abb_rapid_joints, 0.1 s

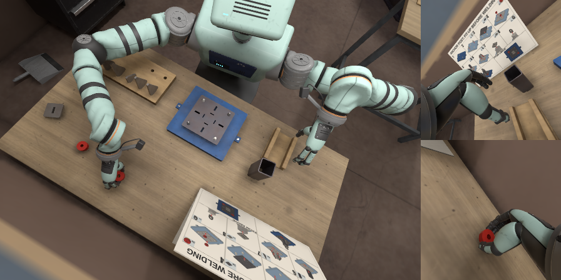R joints 102 67 -66 90 -134 81 -156, 698 -215 19, 0 1 -100, 100 6 0, 27, tips 13 20 104, 18 59 105, 3 60 105. L joints 119 103 -52 131 137 -117 104, 449 275 182, 0 0 -100, -99 -13 0, 68, tips 13 1 104, 17 -79 105, 3 -80 105. Torso joints 81. Base. Camera 696 20 690, -32 1 -95, -33 94 12
T_ROB_R: MoveAbsJ [101.6,66.8,-66.4,89.7,-133.8,80.6,-155.9], vmax, fine, tool0;
T_ROB_R: g_MoveTo 26.6;
T_ROB_R: Set_thumb [13.0,20.2,104.0];
T_ROB_R: Set_index [17.7,58.7,105.1];
T_ROB_R: Set_middle [3.0,60.0,104.8];
T_ROB_L: MoveAbsJ [119.3,103.3,-51.7,130.9,136.7,-116.6,104.1], vmax, fine, tool0;
T_ROB_L: g_MoveTo 67.9;
T_ROB_L: Set_thumb [13.1,0.8,104.4];
T_ROB_L: Set_index [17.3,-79.5,105.1];
T_ROB_L: Set_middle [3.2,-79.9,105.1];
Set_torso [80.9];
Set_base [0.0,0.0,0.0];

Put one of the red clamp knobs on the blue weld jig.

T_ROB_R: g_MoveTo 12.0;
T_ROB_R: Set_thumb [14.0,37.3,99.8];
T_ROB_R: Set_index [17.6,46.2,102.1];
T_ROB_R: Set_middle [4.1,52.6,103.0];
T_ROB_L: g_MoveTo 67.8;
T_ROB_L: Set_index [17.3,-79.7,105.1];
T_ROB_L: Set_middle [3.6,-80.4,105.4];
Set_base [0.2,-0.1,0.0];
